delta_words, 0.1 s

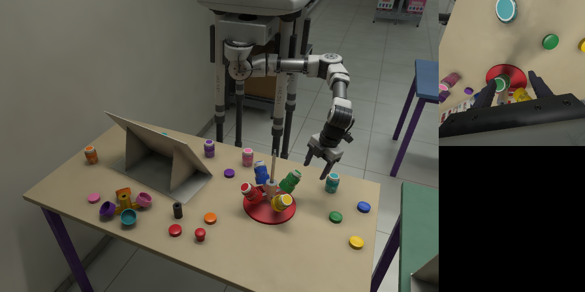R 329 765 892, -20 98 0, 55 12 -83, 68. Base. Camera 926, -1 59 81, 100 2 0

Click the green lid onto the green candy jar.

R right 42 down 21 near 44 tipaway 4 ccw 1 tipright 10 B500500500
